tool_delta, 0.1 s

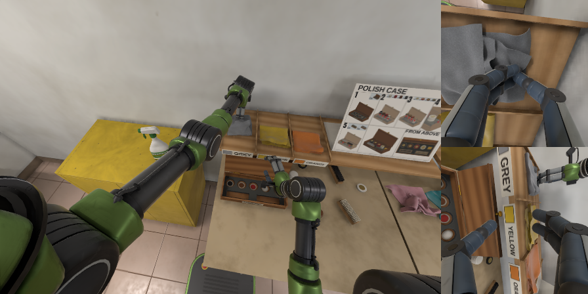R 199 641 372, -22 41 89, 6 -90 43, 52, tips 0 -35 145, 12 34 147, -12 34 147. L 104 657 696, 0 100 0, 15 0 99, 0, tips 0 6 145, 12 -1 146, -12 -5 147. Base. Camera 1811, 0 80 59, 100 0 0

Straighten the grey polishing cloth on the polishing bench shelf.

R500500500500500500501t500500500i500500500m500500500 L500500500500500500501t500508499i500489500m500491500 B500500500
